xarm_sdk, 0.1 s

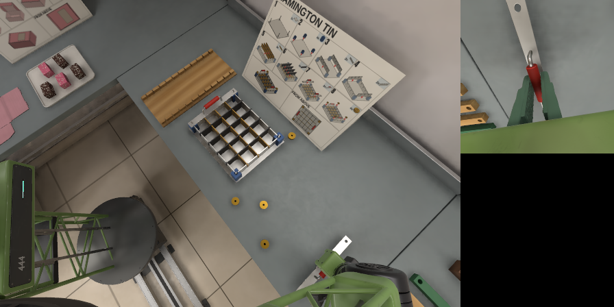R 949 -320 902, 1 0 -100, -42 91 0, 14. Base. Camera 781 -144 1556, 3 32 -95, 95 -30 -7
arm.set_servo_cartesian([949.2, -320.1, 902.0, -179.8, 0.4, -155.2])
arm.set_gripper_position(112)
base.move(0.0, 0.0, 0.0)

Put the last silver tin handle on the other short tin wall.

arm.set_servo_cartesian([949.3, -318.7, 940.8, -179.8, 0.4, -155.2])
arm.set_gripper_position(63)
